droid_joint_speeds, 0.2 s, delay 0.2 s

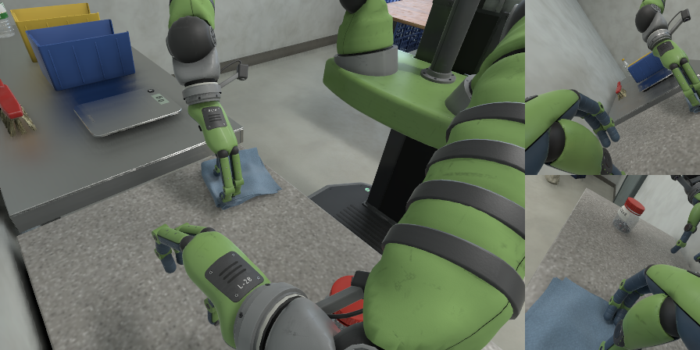R joints 26 61 50 98 -56 35 -28, 635 -51 819, -1 -4 -100, 28 96 -4, 50, tips 15 8 146, 23 73 144, 6 74 144. L joints 0 70 -28 44 -106 -84 64, 807 156 882, 7 -50 -87, -12 86 -50, 63, tips 15 -2 145, 23 -80 143, 6 -80 144. Torso joints 432. Camera 897 365 1238, -51 -58 -64, -78 63 4

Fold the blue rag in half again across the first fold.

[0.09, -0.05, 0.07, 0.26, 0.03, 0.05, -0.22, 0.57, 0.000, 0.000, 0.000, 0.000, 0.000, 0.000, 0.000, 0.000, 0.000, 0.00, 0.00, 0.00, 0.00, 0.00, 0.00, 0.00, 0.47, 0.000, 0.000, 0.000, 0.000, 0.000, 0.000, 0.000, 0.000, 0.000, 0.000]
